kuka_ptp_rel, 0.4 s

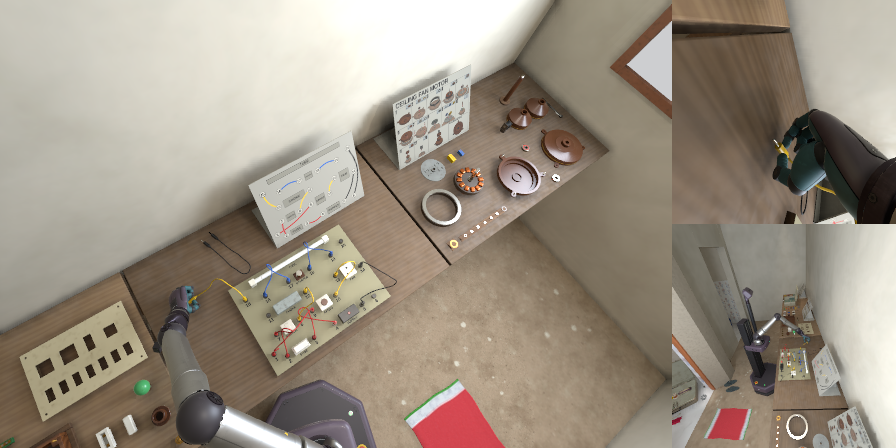R joints -45 60 -16 76 117 -24 -122, 654 275 9, 24 -49 -84, 90 43 0, 2, tips 17 32 106, 19 54 108, 7 44 66, -10 42 59, -21 41 53. Torso joints 643. Base. Camera 276 1 1323, 35 -21 -91, -31 -95 9

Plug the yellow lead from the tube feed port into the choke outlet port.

PTP_REL {A1 -0.05, A2 1.19, A3 0.58, A4 -1.20, A5 -0.09, A6 -0.61, A7 0.07}
GRIP(0.2)
